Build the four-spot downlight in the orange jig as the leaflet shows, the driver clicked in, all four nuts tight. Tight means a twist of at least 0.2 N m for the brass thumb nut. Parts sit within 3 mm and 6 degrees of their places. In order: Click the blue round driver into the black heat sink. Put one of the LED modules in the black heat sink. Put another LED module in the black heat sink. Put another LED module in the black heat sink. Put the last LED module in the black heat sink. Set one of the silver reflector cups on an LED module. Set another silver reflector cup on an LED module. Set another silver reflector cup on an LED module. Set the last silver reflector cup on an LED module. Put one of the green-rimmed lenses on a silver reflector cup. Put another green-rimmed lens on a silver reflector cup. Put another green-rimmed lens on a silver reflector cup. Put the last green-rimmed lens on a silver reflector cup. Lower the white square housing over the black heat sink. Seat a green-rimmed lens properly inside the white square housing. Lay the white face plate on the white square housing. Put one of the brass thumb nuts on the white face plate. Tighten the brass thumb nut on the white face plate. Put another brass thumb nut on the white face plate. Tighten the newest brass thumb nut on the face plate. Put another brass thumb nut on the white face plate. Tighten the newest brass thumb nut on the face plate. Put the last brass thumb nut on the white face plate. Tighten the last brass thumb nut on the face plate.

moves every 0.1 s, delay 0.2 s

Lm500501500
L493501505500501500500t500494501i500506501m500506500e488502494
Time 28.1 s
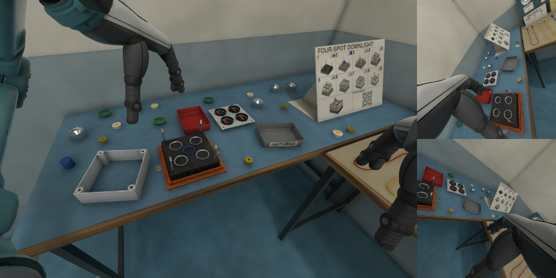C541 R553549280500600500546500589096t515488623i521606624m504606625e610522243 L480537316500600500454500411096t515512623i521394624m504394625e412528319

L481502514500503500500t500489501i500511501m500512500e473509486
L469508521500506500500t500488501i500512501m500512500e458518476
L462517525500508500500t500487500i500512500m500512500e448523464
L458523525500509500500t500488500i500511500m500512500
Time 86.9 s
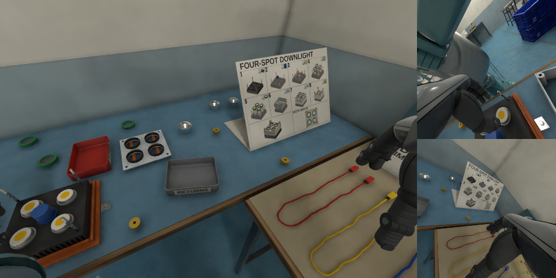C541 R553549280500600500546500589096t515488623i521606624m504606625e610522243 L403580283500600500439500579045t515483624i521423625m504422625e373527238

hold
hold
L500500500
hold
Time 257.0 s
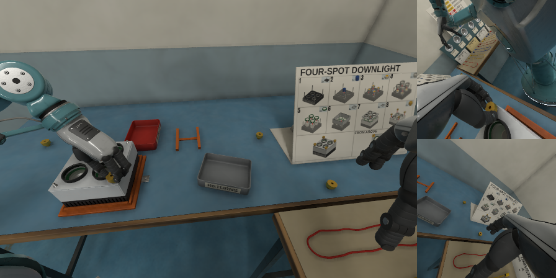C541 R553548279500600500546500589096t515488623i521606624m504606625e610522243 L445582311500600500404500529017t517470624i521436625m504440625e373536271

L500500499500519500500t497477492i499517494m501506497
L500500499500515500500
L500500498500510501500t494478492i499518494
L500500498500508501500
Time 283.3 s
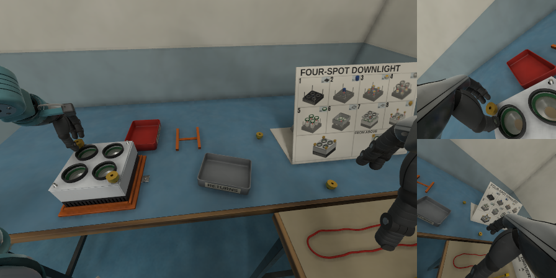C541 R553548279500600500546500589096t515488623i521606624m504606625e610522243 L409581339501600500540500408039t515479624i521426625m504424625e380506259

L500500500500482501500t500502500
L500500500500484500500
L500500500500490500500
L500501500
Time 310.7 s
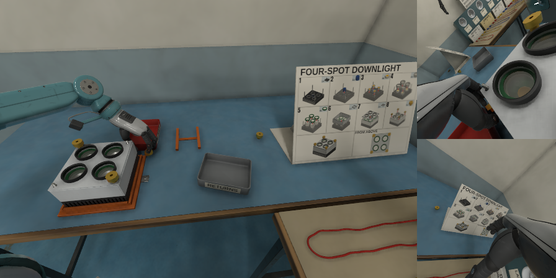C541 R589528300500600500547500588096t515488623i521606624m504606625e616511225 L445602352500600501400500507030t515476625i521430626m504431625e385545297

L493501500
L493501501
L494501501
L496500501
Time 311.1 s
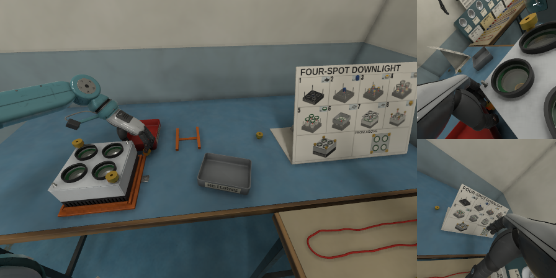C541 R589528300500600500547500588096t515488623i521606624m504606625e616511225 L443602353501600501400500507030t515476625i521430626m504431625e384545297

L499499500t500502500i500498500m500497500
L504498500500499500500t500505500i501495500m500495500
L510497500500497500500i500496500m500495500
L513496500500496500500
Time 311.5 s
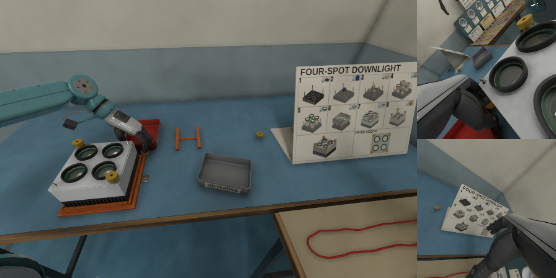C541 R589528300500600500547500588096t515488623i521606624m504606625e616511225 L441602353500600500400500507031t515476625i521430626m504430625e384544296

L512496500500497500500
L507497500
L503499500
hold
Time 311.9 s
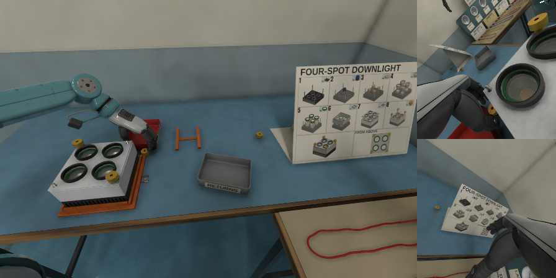C541 R589528300500600500547500588096t515488623i521606624m504606625e616511225 L446600353500600500400500503040t515481624i521426626m504425625e384545297

hold
L500505501
L500509501
L501511501
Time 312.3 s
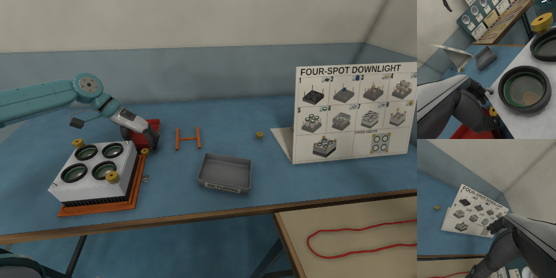C541 R589528300500600500547500588096t515488623i521606624m504606625e616511225 L446601353500600501400500503040t515481624i521426626m504425625e385545297

L501510501t500496500i500503500m500503500
L500508500t500490500i500509500m500508500
L500506500t500494500i500506500m500506500
Lt500494499i500503499m500501499
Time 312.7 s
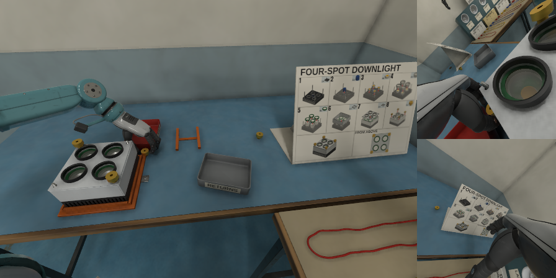C541 R589528300500600500547500588096t515488623i521606624m504606625e616511225 L446605353500600500400500503033t515477625i521429626m504429625e385546298

L500502501t500499500i500503500m500502500
Lt500496500i500505500m500504500
Li500504500
Lt500499500i500501500m500505500
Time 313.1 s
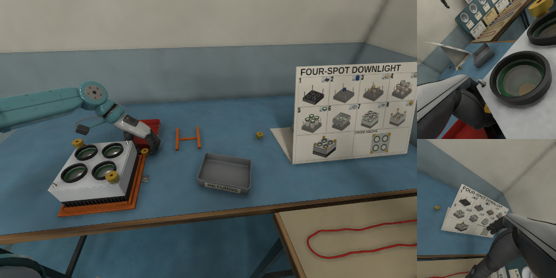C541 R589528300500600500547500588096t515488623i521606624m504606625e616511225 L446606354500600500400500503024t515472624i521434625m504432625e385546298

Lt500495499i500504499m500500499
Lt501489497i500508498m500501499
L499492499t501485495i500511496m500502498
L499479499m500502499
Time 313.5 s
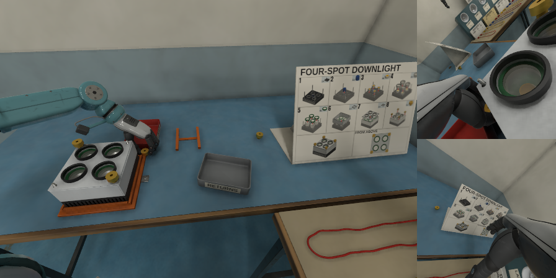C541 R589528300500600500547500588096t515488623i521606624m504606625e616511225 L446606354500600500400500503020t515471624i521436626m504436624e385546298

L500465499500496500500t502486496i499512496m500503499
L500457498499491500500
L498455494499487500500m500502500
L496455489500484500500t503487496
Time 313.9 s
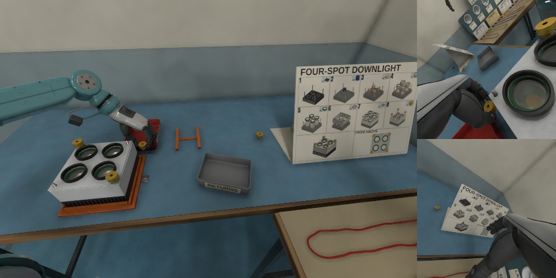C541 R589528300500600500547500588096t515488623i521606624m504606625e616511225 L446595353500600500400500499017t514469624i521436625m504438623e384544297

L494460483500484500500
L491468478500485500500
L491481479499488500500
L493497485499492500500
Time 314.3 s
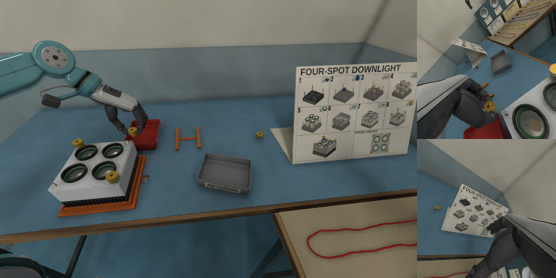C541 R589528300500600500547500588096t515488623i521606624m504606625e616511225 L444578348500600500403500477017t515469624i521436625m504438624e380540289

L496507492500496500500
L498509497
L499505500
hold
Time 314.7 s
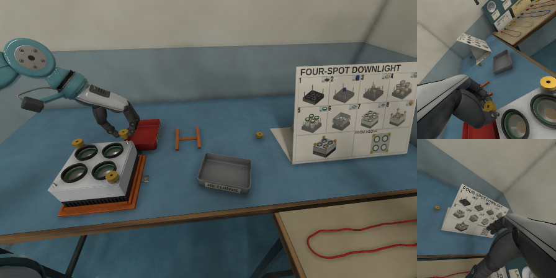C541 R589528300500600500547500588096t515488623i521606624m504606625e616511225 L442577342500600500406500467017t515469624i521436625m504438624e376536280

hold
hold
L498502502
L497504503
L498505503
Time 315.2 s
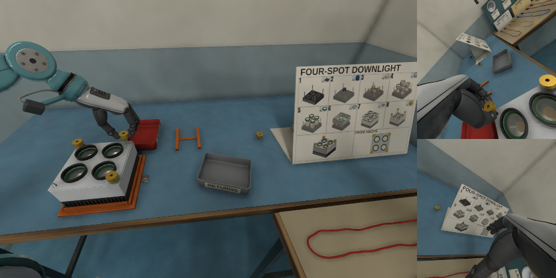C541 R589528300500600500547500588096t515488623i521606624m504606625e616511225 L441578342500600500406500467017t515469624i521436625m504438624e376536280

L499504501
L499504500
L499503500
L500503500t504487496i499513496m500502499
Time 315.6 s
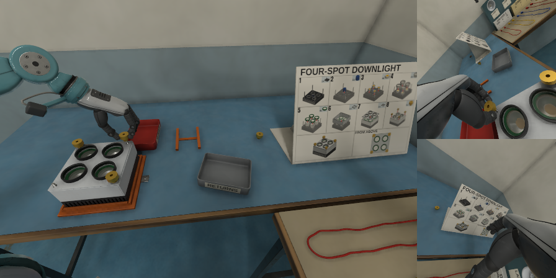C541 R589528300500600500547500588096t515488623i521606624m504606625e616511225 L441579343500600500406500467017t515469624i521436625m504438624e376536280

L501503500
hold
L500502500499500500500
hold
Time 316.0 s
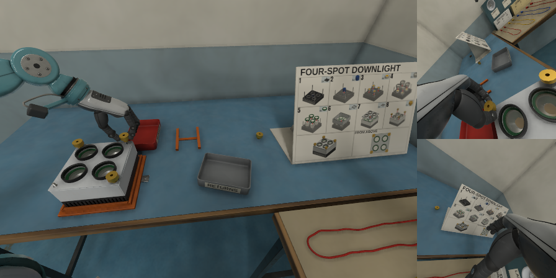C541 R589528300500600500547500588096t515488623i521606624m504606625e616511225 L441580343500600500406500467017t516469624i521436625m504439623e376536280

hold
L501501500
L501500500500500500500
hold
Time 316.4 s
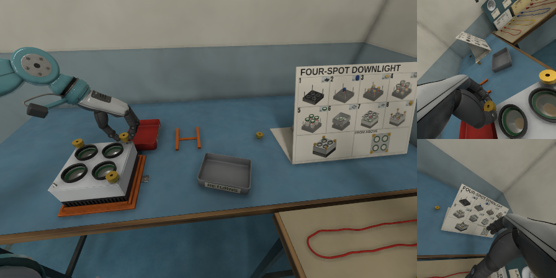C541 R589528300500600500547500588096t515488623i521606624m504606625e616511225 L441580343500600500406500467017t516469624i521436625m504439623e376536280

L501500500
L500501500
hold
L500502500t501486496
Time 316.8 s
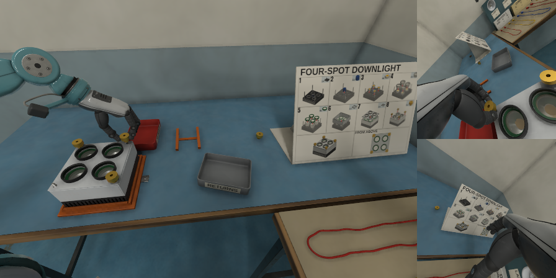C541 R589528300500600500547500588096t515488623i521606624m504606625e616511225 L441580343500600500406500467017t516469624i521436625m504439623e376536281

L500502500
hold
hold
hold
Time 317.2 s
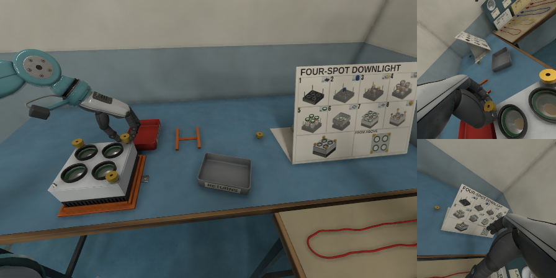C541 R589528300500600500547500588096t515488623i521606624m504606625e616511225 L441581343500600500406500467017t515469624i521436625m504439623e376536280

L500501501
Lt501490498i500509498
L500502500t500497499i500503499m500501500
Lt500501500i500499500m500499500
Lt500501500
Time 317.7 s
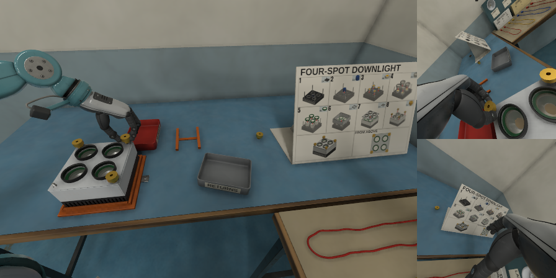C541 R589528300500600500547500588096t515488623i521606624m504606625e616511225 L441581343500600500406500467017t515469624i521436625m504439623e376536281

Lt500501500i500498500m500498500
Lt500502500i500498500m500497500
Lt500506500i500494500m500494501
Lt500512500i500490500m500488501
Lt500513500i500489500m500487501
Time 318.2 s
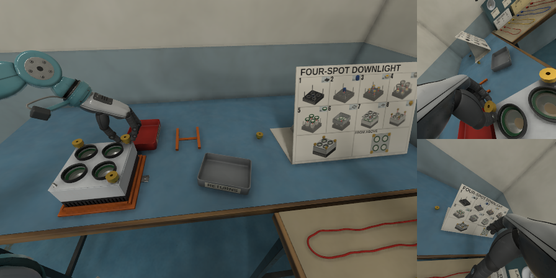C541 R589528300500600500547500588096t515488623i521606624m504606625e616511225 L441582343500600500406500467023t515472624i521432625m504436624e376536281

Li500493500m500490501
hold
hold
hold
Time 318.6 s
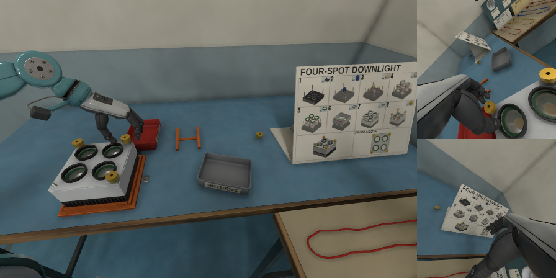C541 R589528300500600500547500588096t515488623i521606624m504606625e616511225 L441582343500600500406500467048t515485624i521421626m504422625e376536281

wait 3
L507499502
L513497505
L513498510
L509500515
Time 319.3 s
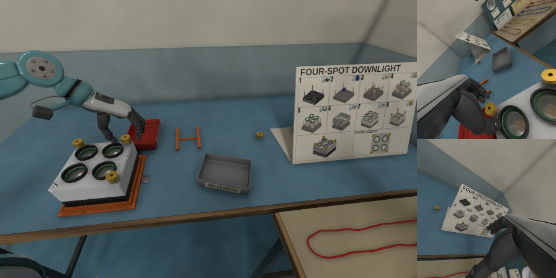C541 R589528300500600500547500588096t515488623i521606624m504606625e616511225 L443581344500600500406500467049t515486624i521421626m504421625e376537281

L510501514
L515500511t500496500
L517500504t501495500
L517500497t502494500
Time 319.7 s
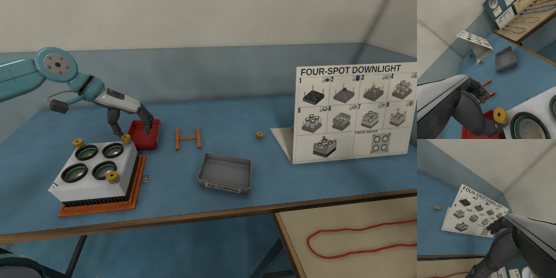C541 R589528300500600500547500588096t515488623i521606624m504606625e617511225 L447581349500600499406500467053t514489624i521421626m504421625e379539288

L513500490t504494500
L508500485
L500500484t506499501
L493501485t506502501
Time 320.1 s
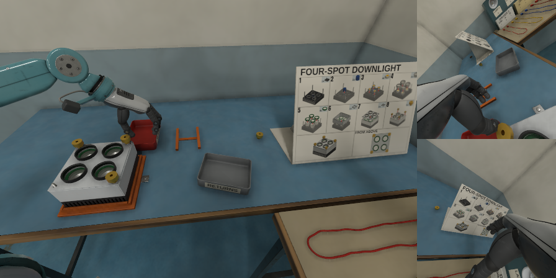C541 R589528300500600500547500588096t515488623i521606624m504606625e616511225 L453581348500600500406500467046t512482624i521421626m504421625e381540291

L487501489t505505501
L483501495t503507501
L482501502t499509501
L484501509t496509500
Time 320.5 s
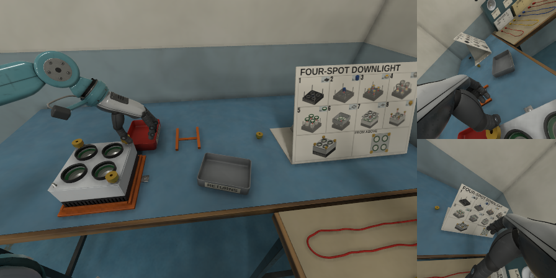C541 R588528300500600500547500588096t515488623i521606624m504606625e616511225 L449581343500600500406500467043t521479624i521421626m504421625e377538285

L491501514t494508500
L499501516t492504499
L507500514t492500500
L513499510t493496500
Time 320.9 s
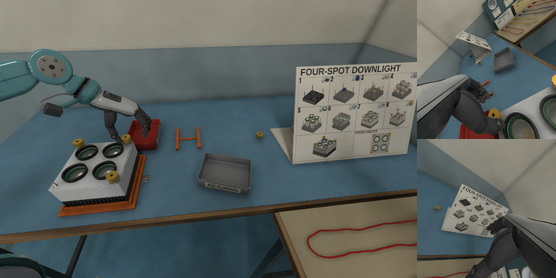C541 R589528300500600500547500588096t515488623i521606624m504606625e617511225 L446581346500600499406500467055t520491625i521421626m504421625e378538285

L516499504t497494500
L517499497t500492500
L513500490t503493500
L507500485t505495500
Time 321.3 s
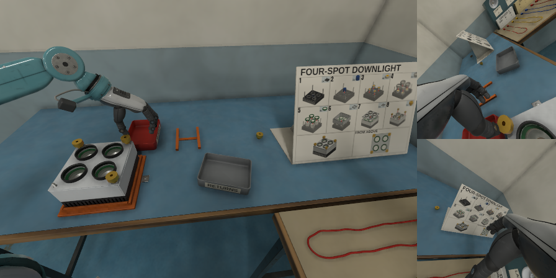C541 R589528300500600500547500588096t515488623i521606624m504606625e616511225 L451581350500600500406500467054t509490624i521421626m504421625e380540291

L499501484t506498500
L492501485t507501500
L485501489t506504500e491496483
L481501495t504507501e493497485
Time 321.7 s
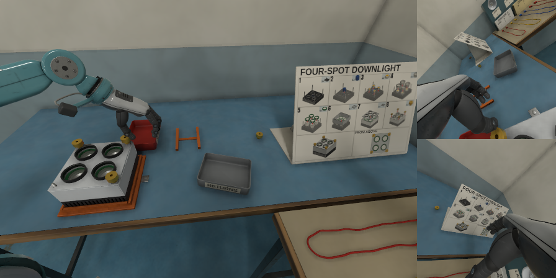C541 R588528300500600500547500588096t515488623i521606624m504606625e616511225 L453581344500600500406500467043t512479624i521421626m504421625e379539289

L482501503t501510501e495499490
L485501510t497510501
L492501515t495508501
L499500517t493504500
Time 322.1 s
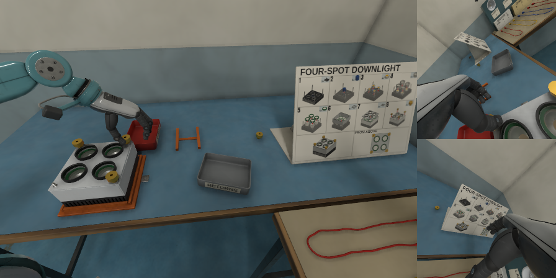C541 R588528300500600500547500588096t515488623i521606624m504606625e616511225 L447581343500600500406500467047t522484624i521421626m504421625e377538284

L507500515t492500500
L513500511t494496500
L516500504t497495500
L516500496t500494500
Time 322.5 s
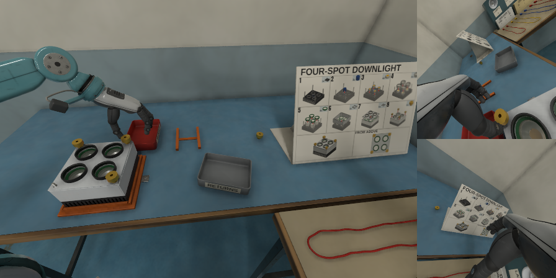C541 R588528300500600500547500588096t515488623i521606624m504606625e616511225 L448581349500600499406500467056t512492624i521421626m504421625e380540290

L513500490t503494500
L507500485t505495500
L499500484t507498500
L492500485t507501500
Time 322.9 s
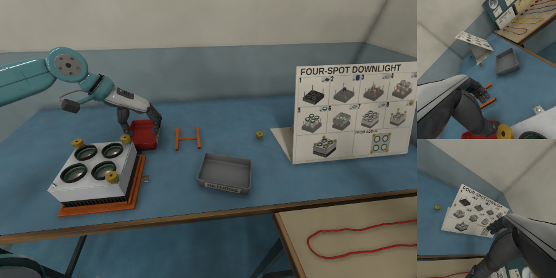C541 R588528300500600500547500588096t515488623i521606624m504606625e616511225 L453581347500600500406500467048t509485624i521421626m504421625e381540291

L486501490t506504500
L482501496t504507501
L481502503t501510501
L484502510t497511501
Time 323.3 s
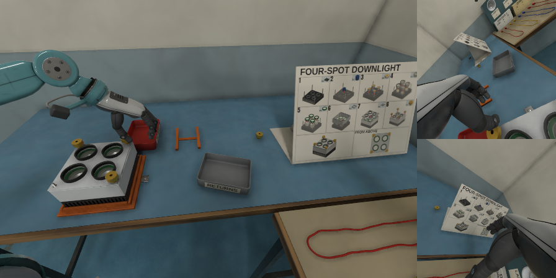C541 R588528300500600500547500588096t515488623i521606624m504606625e616511225 L450581343500600500406500467041t519478623i521421626m504421625e378539287

L491502515t494509501
L499500518t492505500
L507500515t491500500
L513500511t493495500
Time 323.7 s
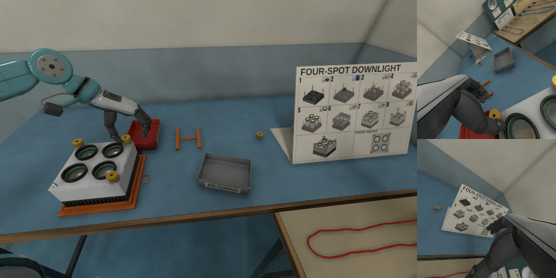C541 R588528300500600500547500588096t515488623i521606624m504606625e617511225 L446581347500600499406500467057t519493625i521421626m504421625e378539287

L516500504t497494500
L516499497t500493500
L511500490t502494500
L506501485t504496500
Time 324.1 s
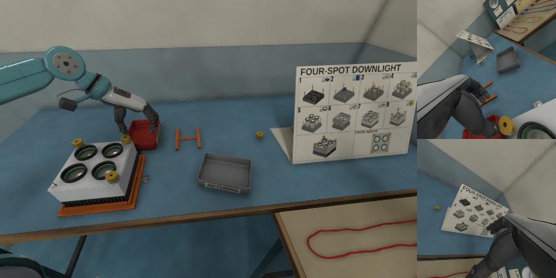C541 R588528300500600500547500588096t515488623i521606624m504606625e616511225 L451581350500600499406500467053t510489624i521421626m504421625e381540291

L499501484t505498500
L492501485t506501500
L485501490t505504501
L481501495t504507501
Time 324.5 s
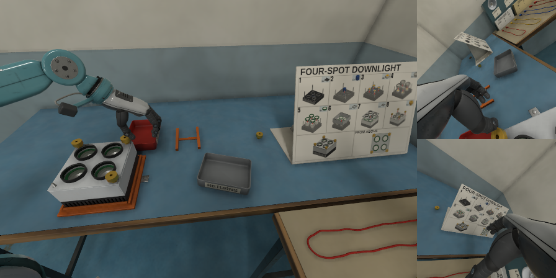C541 R588528300500600500547500588096t515488623i521606624m504606625e616511225 L453581345500600500406500467044t512480624i521421626m504421625e380540289

L481501502t501511501
L485501509t497511501
L491501514t495509500
L498500517t493505500
